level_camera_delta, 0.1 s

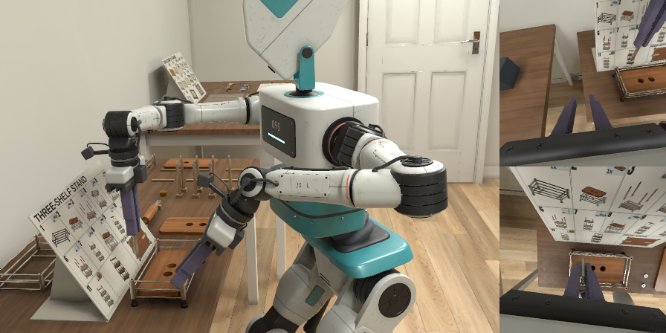R -302 545 1230, 1 100 0, 18 -1 98, 11. L -163 556 1012, -64 77 6, 10 0 99, 32. Base. Camera 729, -1 31 95, 100 4 0

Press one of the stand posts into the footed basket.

R494509467499492501489 L500500500500500500500 B500500500
